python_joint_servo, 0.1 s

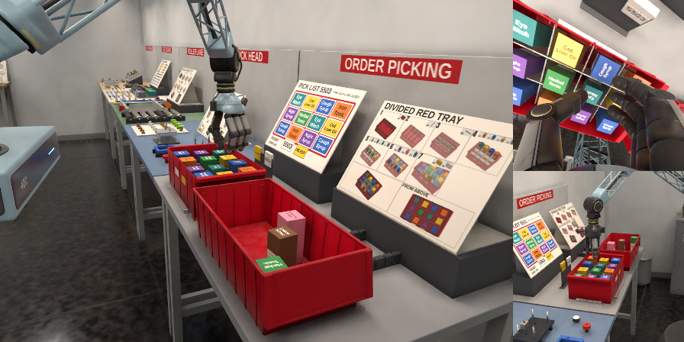R joints -19 49 33 88 -34 53 122, 634 477 192, 2 -4 -100, 54 -84 4, 38, tips 0 -31 175, 30 31 178, 0 31 178, -30 30 178. Torso joints 628. Base. Camera 380 -726 508, 27 91 -31, 96 -28 2
arm.servo_j([-0.335, 0.863, 0.574, 1.542, -0.598, 0.926, 2.124])
arm.gripper.move(0.038)
arm.move_thumb(0.000, -0.031, 0.175)
arm.move_index(0.030, 0.031, 0.178)
arm.move_middle(0.000, 0.031, 0.178)
arm.move_ring(-0.030, 0.030, 0.178)
torso.move(0.628)
base.move(0.000, 0.000, 0.000)

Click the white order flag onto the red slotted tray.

arm.servo_j([-0.289, 0.927, 0.639, 1.443, -0.662, 0.979, 1.823])
arm.gripper.move(0.032)
arm.move_thumb(0.000, -0.028, 0.175)
arm.move_index(0.030, 0.028, 0.178)
arm.move_middle(0.000, 0.028, 0.178)
arm.move_ring(-0.030, 0.026, 0.178)
